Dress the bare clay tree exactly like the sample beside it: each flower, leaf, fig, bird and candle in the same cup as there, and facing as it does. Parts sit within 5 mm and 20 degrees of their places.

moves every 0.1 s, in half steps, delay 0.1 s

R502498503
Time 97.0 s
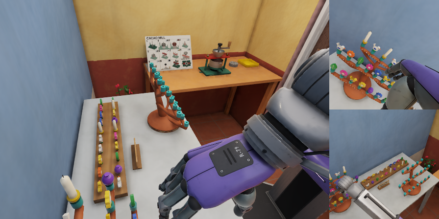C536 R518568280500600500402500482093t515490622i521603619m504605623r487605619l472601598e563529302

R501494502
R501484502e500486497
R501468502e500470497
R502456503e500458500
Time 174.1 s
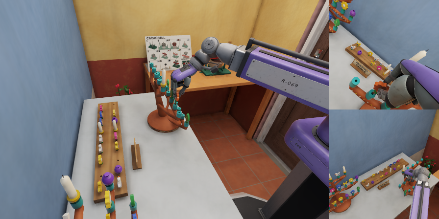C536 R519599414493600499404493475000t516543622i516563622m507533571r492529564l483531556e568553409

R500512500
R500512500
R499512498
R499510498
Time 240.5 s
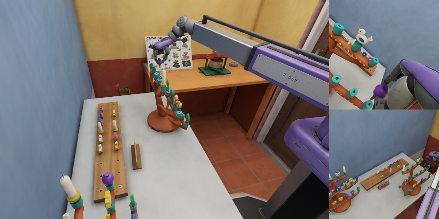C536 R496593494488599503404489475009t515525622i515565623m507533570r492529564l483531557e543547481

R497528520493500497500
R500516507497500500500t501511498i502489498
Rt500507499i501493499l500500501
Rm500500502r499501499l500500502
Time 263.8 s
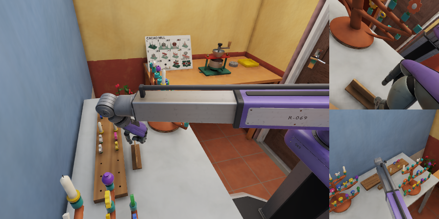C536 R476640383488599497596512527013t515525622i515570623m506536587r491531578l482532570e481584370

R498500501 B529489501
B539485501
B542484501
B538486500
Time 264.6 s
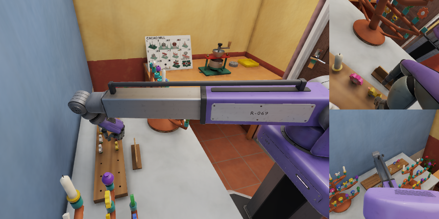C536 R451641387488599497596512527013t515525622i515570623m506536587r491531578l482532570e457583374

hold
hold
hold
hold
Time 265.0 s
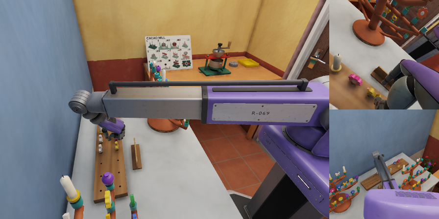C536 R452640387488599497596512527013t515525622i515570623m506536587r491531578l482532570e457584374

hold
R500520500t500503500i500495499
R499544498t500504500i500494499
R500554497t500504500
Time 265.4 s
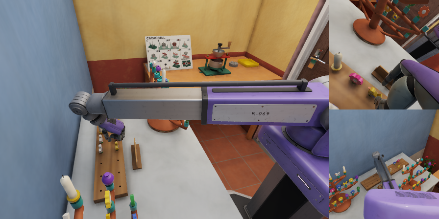C536 R452643387488599497596512527010t515527622i515567623m506536587r491531578l482532570e457585374

R502548496t500504500i500500501
R504536499t500504500
R504524502t500504500i500500501
Rt500504500i501497499
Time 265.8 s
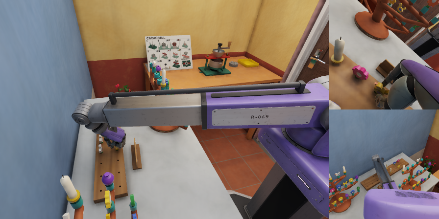C536 R452652386488599497596512527005t515532622i515566623m506536587r491531578l482532570e457594373

R503502500t500504500i501495499
R503498500t500504500i500498500
Ri499503500
Rt500501499i499504500
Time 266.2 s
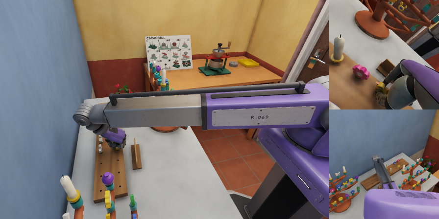C536 R452653386488599497596512527000t515535622i516563622m506536587r491531578l482532570e457595373

Rt501506497i501497499m500499497r500500497l501500499
Rt501511495i502490498m500498496r500499496l501499496
Rt501512495i502489497m500498496r500499496l502499496
Rm500498496r500499496l502499496
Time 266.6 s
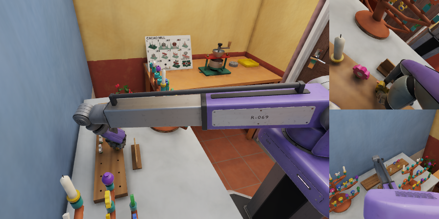C536 R452654386488599497596512527000t515538620i516563622m506535583r492530575l483531567e457595373

Rm500498496r500499496l501499496
Rm501499496r500499496l501499496
Rm501499496r500499496l501499496
Rm500499496r500499496l501500497
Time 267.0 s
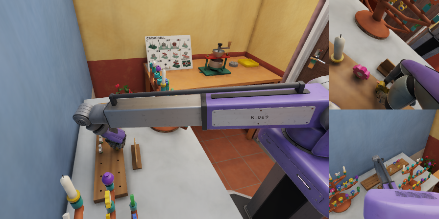C536 R452654386488599497596512527000t515538620i516563622m507533579r492529572l484530562e457595373

R503492500m500499496r500499496l500500497
R500484500t502511496m500499496r500499496
R500476500m500499496r500500496l500501498
R500470500
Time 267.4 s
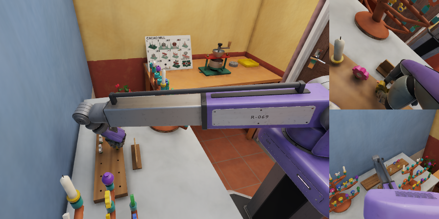C536 R452652386488599497596512527000t516539620i516563622m507532574r492528567l483530558e457594373

R505460507m500500497r500500497
R514448517500496503500
R526438533497484507500i501489498m500501498r500500497
R539432548495466513500
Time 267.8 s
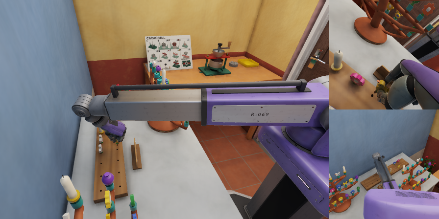C536 R454641390486599495594515531000t516540620i516564622m507532571r492528565l483531557e461584376

R542430556492452516500
R542428556490446517500i502487497m500500499
R537428552490444514500t501511497
R536430553493444510500
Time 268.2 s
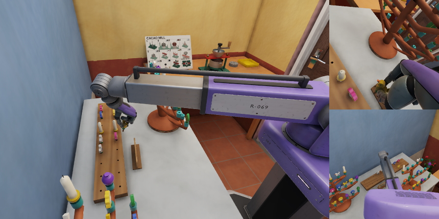C536 R462627400479596482574528561000t516539620i516563622m507532570r492528564l483531557e479570384

R535432552493444507500
R536432550496444505500t501512495i501486496
R535430549500442503500
R533432546501442502500
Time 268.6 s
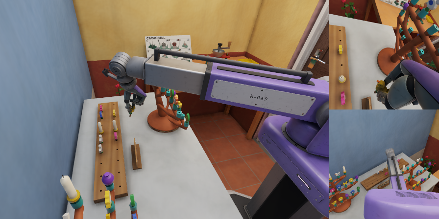C536 R469614409484595472547532582000t516539621i516563622m507532570r492528564l483531557e489560390

R531434547503442500500
R533438546506444498500
R531438544509444499500
R531438544510442500500
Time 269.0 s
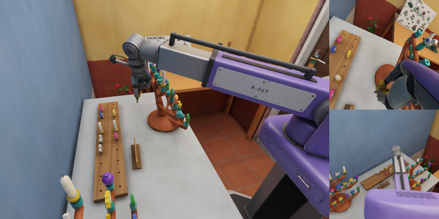C536 R476601419497595470510530595000t516539621i516563622m507532570r492528564l483531557e500549397

R530442542511444502500
R534444540511444502500
R536446536512444503500
R540448535513442505500
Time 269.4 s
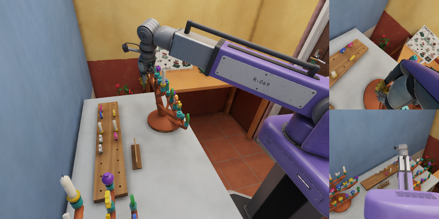C536 R482589427506597478471523593000t516539621i516563622m507532570r492528564l483531557e511540402

R543452533512442506500
R544456530509444506500
R545462529509444506500
R544470527509444509500
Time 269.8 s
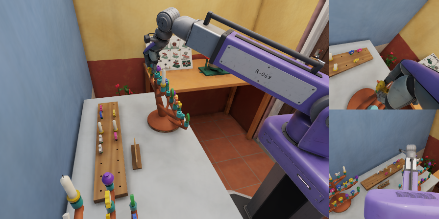C536 R491580434509599489435514575000t516539621i516563622m507532570r492528564l483531557e526533408

R541478527506446508500
R538486529505448507500
R536494533503450508500
R534504537503452508500
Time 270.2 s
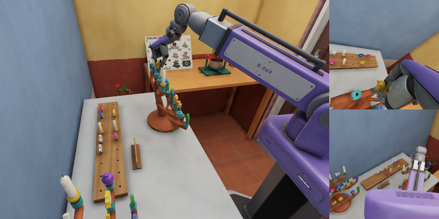C536 R499576441506600497411507545000t516539621i516563622m507532570r492528564l483531557e540531416

R531514544503454505500
R530524552505452504500
R526536560510450503500
R521544566518450504500
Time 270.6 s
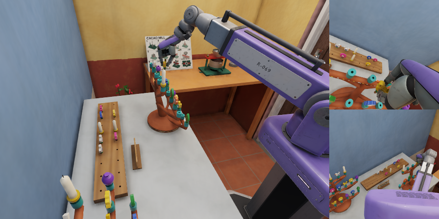C536 R506579451503600502401502513000t516539621i516563622m507532570r492528564l483531557e548534430

R512554568518452504500
R502558565510456503500
R494560556497466500500
R488554545486482498500
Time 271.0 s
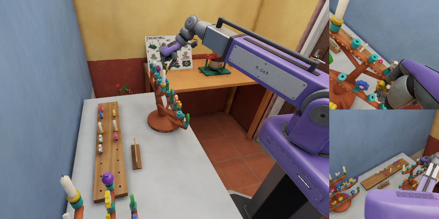C536 R507591465498599510402500480000t516539621i516563622m507532570r492528564l483531557e550543446

R487542529482494496500
R487530517488500497500
R492518506
hold
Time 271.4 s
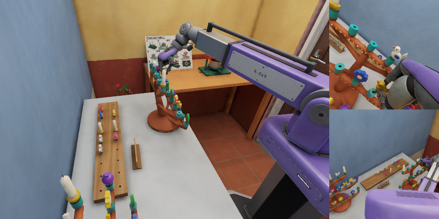C536 R505599470500600500403500475000t516539621i516563622m507532570r492528564l483531557e545551460

R500500497500500500500
hold
R500498500t501513494i502487497
hold
hold
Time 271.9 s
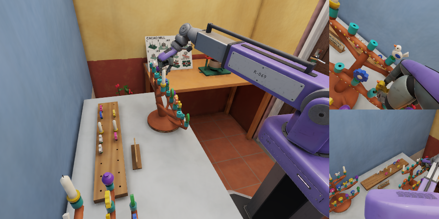C536 R505600470500600500403500475000t516540621i516563622m507532570r492528564l483531557e545552460

R499498498
hold
hold
R500498497
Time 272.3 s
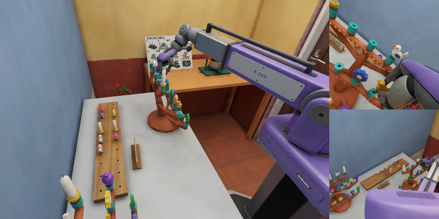C536 R504600470500600500403500475000t515540621i515564622m507532570r492528564l483531557e545552460

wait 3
R496502498
R493504497t502511496
R494508495
R498510497
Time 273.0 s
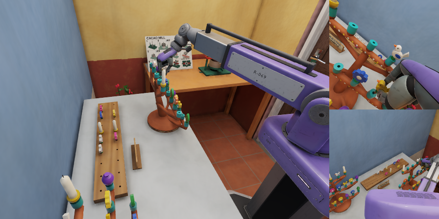C536 R503601470500600500403500475000t515540621i516564622m507532570r492528564l483531557e544553460

R499510498
R500510500
R500512497
R500512497
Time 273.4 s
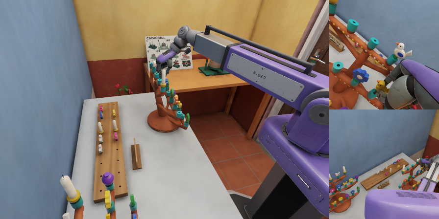C536 R503603470500600500403500475000t516540621i516563622m507532570r492528564l483531557e544555460

R499512498
R499510498
hold
hold
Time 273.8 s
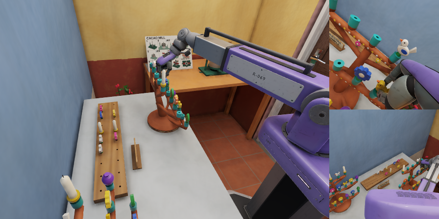C536 R503606470500600500403500475000t516540621i516563622m507532570r492528564l483531557e544557460

hold
R500500500t501507498i501493499r500500499
R499502498t500501500i500501500r500500501l501500500
Rt500499500r499500500l500500499
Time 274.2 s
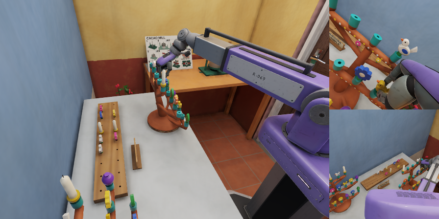C536 R503606470500600500403500475000t515539621i516563622m507532570r492528564l483531557e544557460

Ri500501500r500500499l499500500
Rt500499499i500501500r500500499l500500501
R502498499l500500501
R502488499t501495500i500505500m500500501r500500501
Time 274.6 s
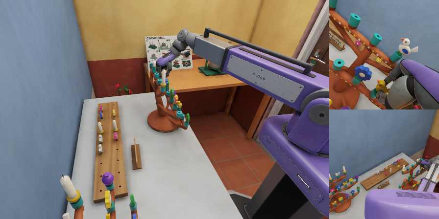C536 R503606470500600500403500475000t515537621i516565623m507532570r492528564l483531556e543557460

R502478499t500488500i500508500m500500503r500501505l500499505
R504466499t500489501m500502511l500500509
R507460500t499492501m500501508l500500508
R521456495508502501500i500501500m499503511r499502507l500501507
